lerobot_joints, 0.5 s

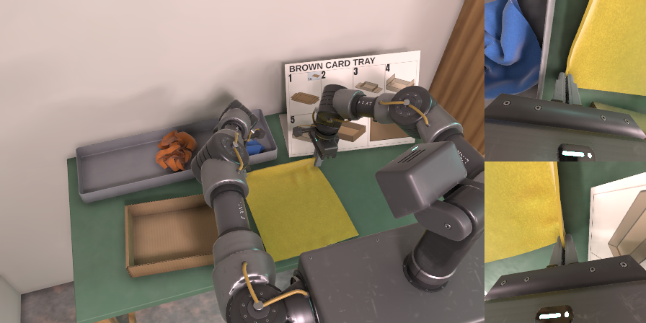R joints 88 -1 -131 48 -52 29 -121, 642 -103 24, -4 10 -99, 100 0 -4, 3. L joints 86 0 -130 39 -53 34 -129, 663 134 22, -4 -14 -99, -100 0 4, 2. Torso joints 805. Base. Camera -175 339 1203, 59 -14 -79, -26 -96 -2
{"right_j1.pos": 87.8, "right_j2.pos": -1.0, "right_j3.pos": -130.5, "right_j4.pos": 47.8, "right_j5.pos": -52.0, "right_j6.pos": 29.1, "right_j7.pos": -121.3, "right_grip.pos": 3, "left_j1.pos": 85.5, "left_j2.pos": 0.1, "left_j3.pos": -130.5, "left_j4.pos": 38.6, "left_j5.pos": -52.8, "left_j6.pos": 34.2, "left_j7.pos": -129.0, "left_grip.pos": 2, "t1.pos": 805.1, "forward.pos": 0.0, "left.pos": 0.0, "turn_left.pos": 0.0}

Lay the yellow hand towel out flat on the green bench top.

{"right_j1.pos": 87.8, "right_j2.pos": -1.0, "right_j3.pos": -130.5, "right_j4.pos": 47.7, "right_j5.pos": -52.0, "right_j6.pos": 29.1, "right_j7.pos": -121.3, "right_grip.pos": 16, "left_j1.pos": 85.4, "left_j2.pos": -0.6, "left_j3.pos": -131.2, "left_j4.pos": 37.7, "left_j5.pos": -53.0, "left_j6.pos": 34.8, "left_j7.pos": -129.1, "left_grip.pos": 17, "t1.pos": 804.7, "forward.pos": 0.0, "left.pos": 0.0, "turn_left.pos": 0.0}
